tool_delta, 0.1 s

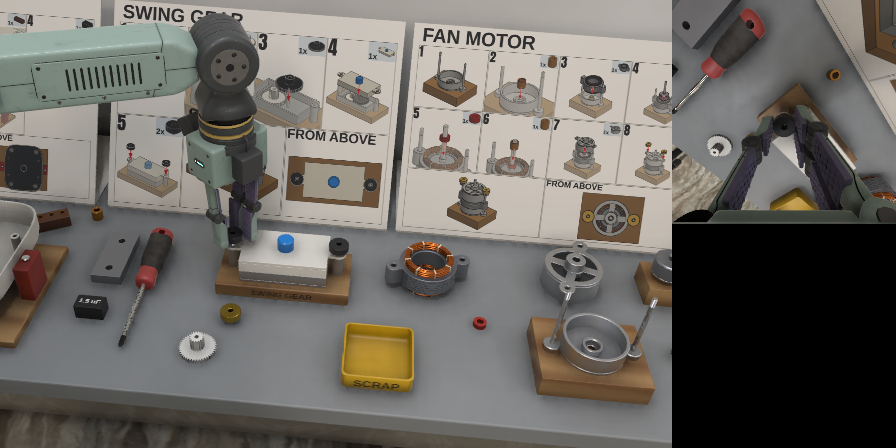R -107 604 743, 0 100 0, 70 0 71, 24. Camera 686, 3 62 78, 100 -5 0

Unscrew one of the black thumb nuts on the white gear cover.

R499500500500500441491
